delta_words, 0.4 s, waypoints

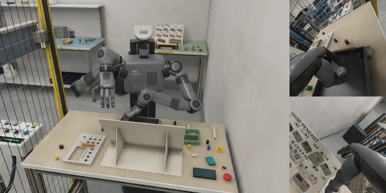R -169 530 1009, 0 100 0, 8 0 -100, 96, tips 17 -13 122, 29 106 124, 6 107 125, -18 107 121. L -95 839 1251, 0 100 0, 91 0 42, 19, tips 17 -22 124, 26 -71 125, 6 -44 74, -13 -40 66. Camera 863, 0 45 89, 100 0 0

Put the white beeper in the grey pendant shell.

R right 0 L left 1 up 13 close 8t501494500i500505499m500500502r500500501
